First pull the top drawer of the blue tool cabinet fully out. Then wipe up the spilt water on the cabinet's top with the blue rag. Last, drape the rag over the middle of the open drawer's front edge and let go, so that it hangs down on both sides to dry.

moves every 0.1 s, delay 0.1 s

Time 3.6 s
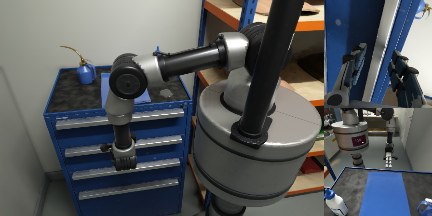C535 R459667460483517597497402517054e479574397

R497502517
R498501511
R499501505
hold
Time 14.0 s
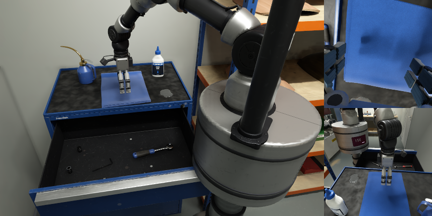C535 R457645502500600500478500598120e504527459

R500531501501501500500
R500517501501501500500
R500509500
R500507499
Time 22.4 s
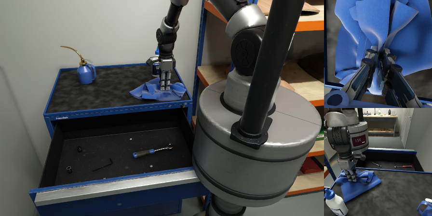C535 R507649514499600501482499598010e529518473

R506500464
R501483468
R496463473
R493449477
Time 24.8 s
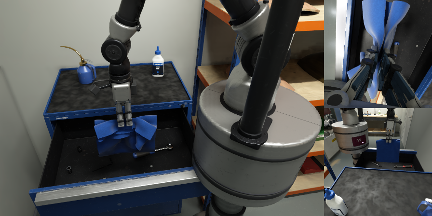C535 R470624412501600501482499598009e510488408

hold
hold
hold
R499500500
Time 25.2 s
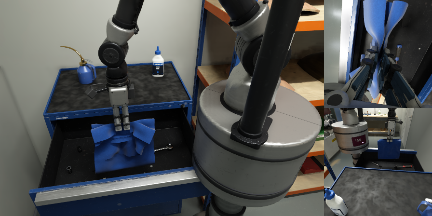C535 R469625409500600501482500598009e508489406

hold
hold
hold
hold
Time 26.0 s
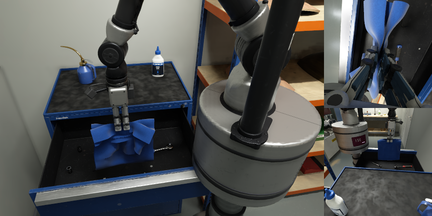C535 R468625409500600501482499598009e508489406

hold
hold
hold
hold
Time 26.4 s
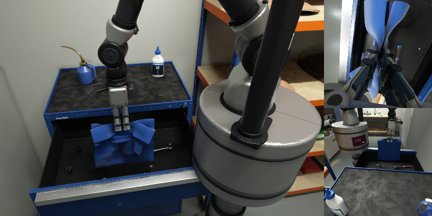C535 R468625409500600501482499598009e508489406

hold
hold
hold
hold
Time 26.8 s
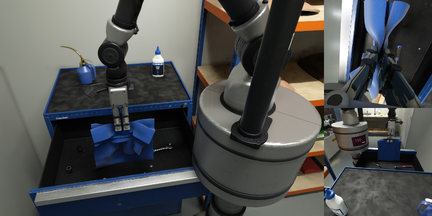C535 R468625409500600501482499598009e508489406

hold
hold
hold
hold
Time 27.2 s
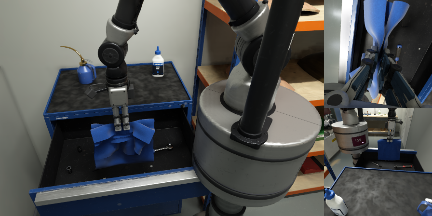C535 R468625409500600501482499598009e508489406

hold
hold
hold
hold
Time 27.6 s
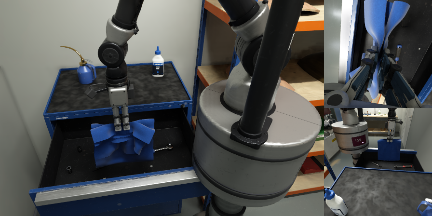C535 R468625409500600501482499598009e508489406

hold
hold
hold
hold
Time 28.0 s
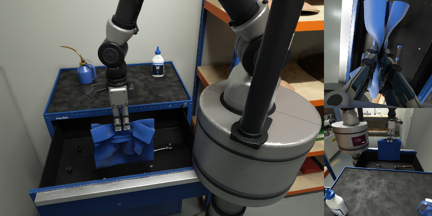C535 R468625409500600501482499598009e508489406

hold
hold
hold
hold
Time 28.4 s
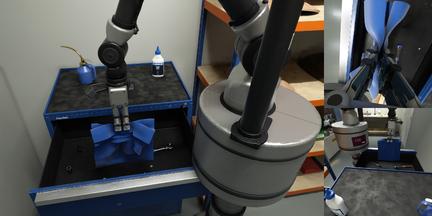C535 R468625409500600501482499598009e508489406

hold
hold
hold
hold
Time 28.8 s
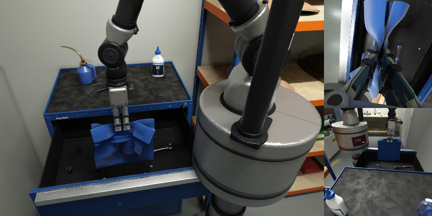C535 R468625409500600501482499598009e508489406

hold
hold
hold
hold
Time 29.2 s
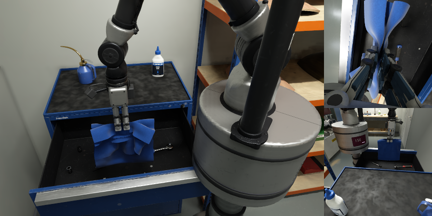C535 R468625409500600501482499598009e508489406

hold
hold
R501501498
R502508489
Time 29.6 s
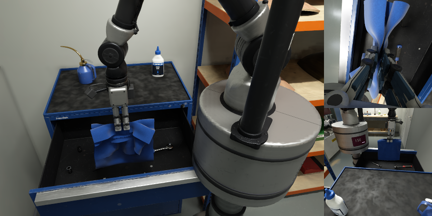C535 R468625409500600501482499598009e508489406

R504516478
R505524466
R506529458499500500500
R507532455
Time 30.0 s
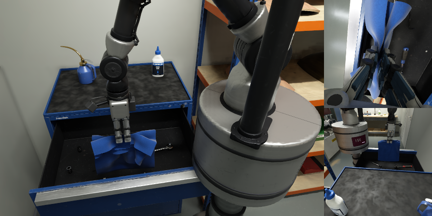C535 R470633398500600501482499598009e505492401

R507532455
R507530457499500501500
R507527460
R507527464
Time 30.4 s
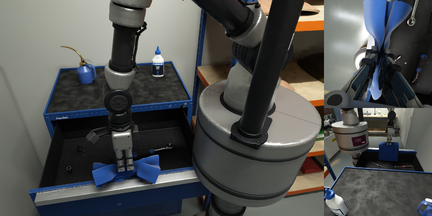C535 R473646380500600500482500598009e498502387

R505526470
R502522482
R501516493
R500509499
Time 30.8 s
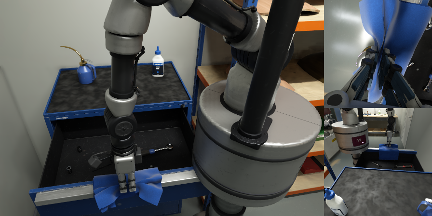C535 R475656370500600500482500598009e494511377

hold
hold
hold
hold
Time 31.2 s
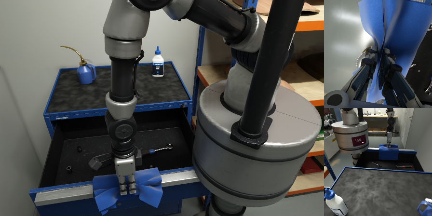C535 R475657370500600500482500598009e493513376

hold
hold
hold
hold
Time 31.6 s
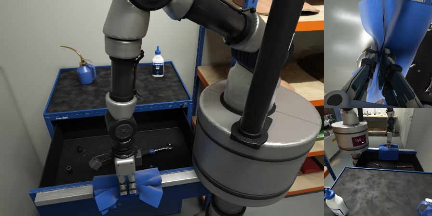C535 R475657370500600500482500598009e493513376

hold
hold
R500500499500500500526
hold
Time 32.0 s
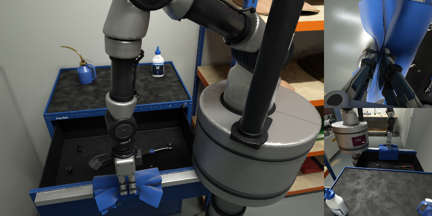C535 R475657370500600500482500598009e493513376

hold
hold
hold
hold
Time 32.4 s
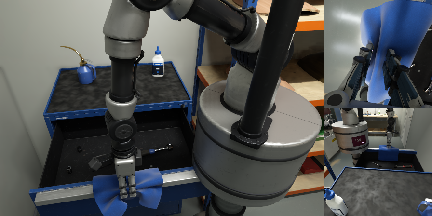C535 R475657370500600500482500598034e493513376

hold
hold
R500496498500500500536
R501486492
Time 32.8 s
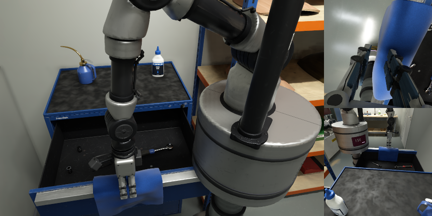C535 R475657370500600500482500598036e493513376

R502473486
R503459486
R502450490
R501447495
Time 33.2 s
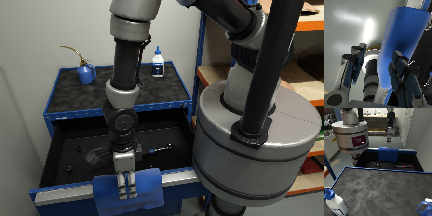C535 R476644365499600500482500598059e500504375

R500451498
R500461499
R500473499
R500487499
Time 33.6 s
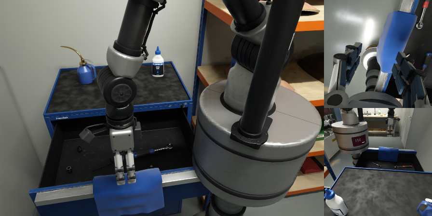C535 R476625364499600500482500598072e512490379

hold
hold
hold
R500500501
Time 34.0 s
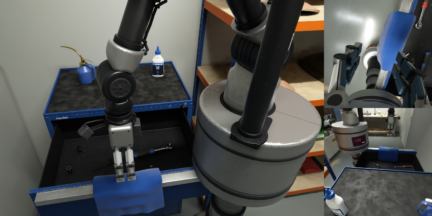C535 R476623364500600500482500598072e514488380

hold
hold
hold
hold
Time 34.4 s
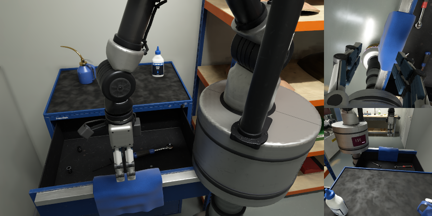C535 R476623364500600500482500598072e514488380

hold
hold
hold
hold
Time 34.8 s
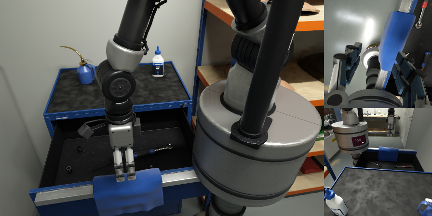C535 R476623364500600500482500598072e514488380

hold
hold
hold
hold
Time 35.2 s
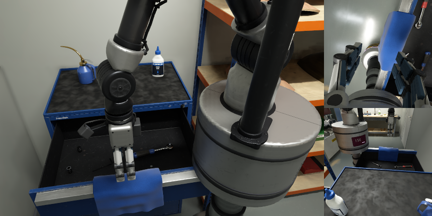C535 R476623364500600500482500598072e514488380

hold
hold
hold
hold
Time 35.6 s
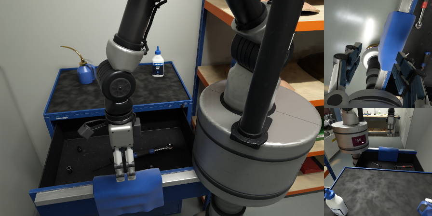C535 R476623364500600500482500598072e514488380

hold
hold
hold
hold
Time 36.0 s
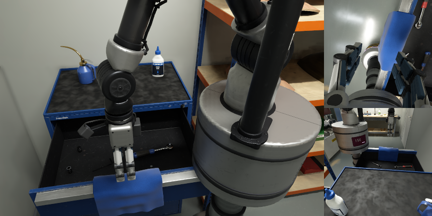C535 R476623364500600500482500598072e514488380

done
